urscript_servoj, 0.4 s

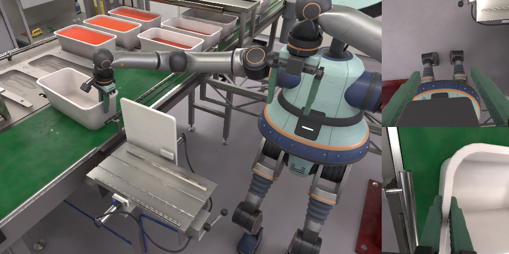R joints 54 75 -29 59 -125 103 -22, 368 -696 80, -2 -24 -97, -10 -97 24, 10. L joints 128 0 -80 70 -56 110 -101, 345 -42 324, 0 0 -100, 0 -100 0, 80. Torso joints 332. Camera 977 72 727, -66 -41 -62, -53 85 0
servoj([0.9464, 1.3078, -0.5022, 1.0346, -2.1879, 1.7900, -0.3760]) # right
rq_move(223) # right
servoj([2.2331, 0.0056, -1.3923, 1.2180, -0.9735, 1.9242, -1.7560]) # left
rq_move(0) # left
set_torso([0.332])

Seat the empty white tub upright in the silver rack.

servoj([1.0105, 1.2979, -0.5090, 1.0285, -2.2229, 1.8347, -0.3943]) # right
rq_move(255) # right
servoj([2.2330, 0.0083, -1.3917, 1.2216, -0.9731, 1.9235, -1.7550]) # left
